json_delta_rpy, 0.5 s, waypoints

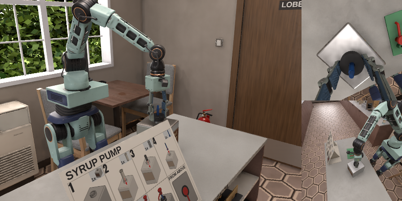R 542 73 186, 0 0 -100, -26 -96 0, 56. Camera 1215 -774 598, -62 73 -30, 77 64 -1

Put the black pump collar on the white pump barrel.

{"arm": {"position": {"x": 0.1, "y": 0.1, "z": -4.2}, "rotation": {"roll": -0.1, "pitch": 0.1, "yaw": 0.0}, "grip": 0.34}}
